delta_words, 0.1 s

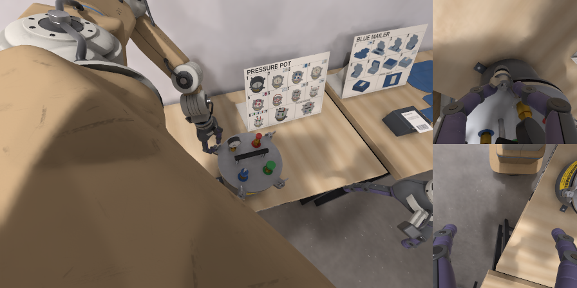R 369 454 75, 0 100 0, -57 0 82, 126, tips 0 -74 146, 0 74 147. L -5 618 349, 23 97 -2, 53 -11 84, 20, tips 0 19 146, 0 -18 146. Base. Head 55 60. Camera 792, 0 87 50, 100 0 0

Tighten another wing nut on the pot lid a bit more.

R right 0 L right 1 up 1 tipaway 2 cw 11 open 1t500500499i500500500 B500500500
